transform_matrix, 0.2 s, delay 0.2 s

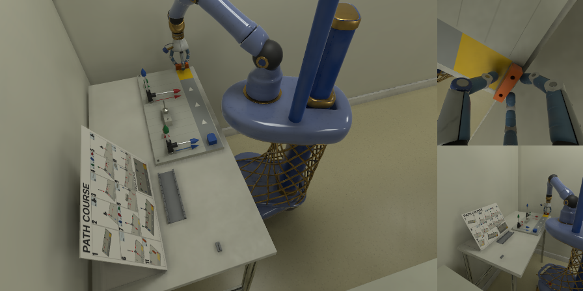R 465 -325 33, -1 7 -100, 36 -93 -7, 42, tips 0 -32 147, 23 15 146, -23 15 146. Base. Camera 171 920 868, 5 -64 -77, -100 -7 -1
matrix: 0.931 0.364 -0.013 0.465 0.364 -0.929 0.071 -0.325 0.014 -0.071 -0.997 0.033; gripper: 0.042; thumb: 0.000 -0.032 0.147; index: 0.023 0.015 0.146; middle: -0.023 0.015 0.146
base: 0.000 0.000 0.000

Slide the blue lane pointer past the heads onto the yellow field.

matrix: 0.931 0.364 -0.013 0.466 0.364 -0.929 0.071 -0.326 0.014 -0.070 -0.997 0.037; gripper: 0.045; index: 0.026 0.016 0.147; middle: -0.026 0.016 0.146
